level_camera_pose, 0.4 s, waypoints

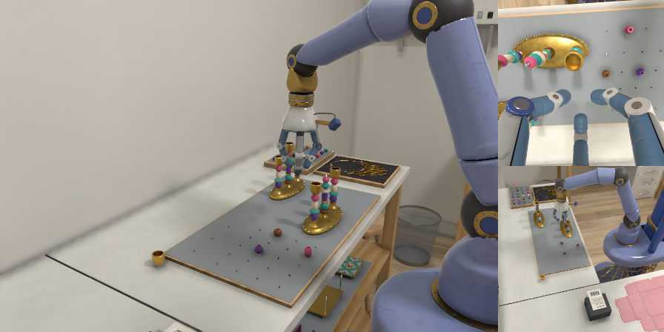R 122 326 942, 0 100 0, -91 0 -41, 29, tips 0 -23 146, 19 11 147, -20 11 147. Base. Camera 1330, 0 33 94, 100 0 0
R530581486500600500409500459029t500500500i500500500m500500500 B500500500

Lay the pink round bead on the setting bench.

R548584494500600500411500454030
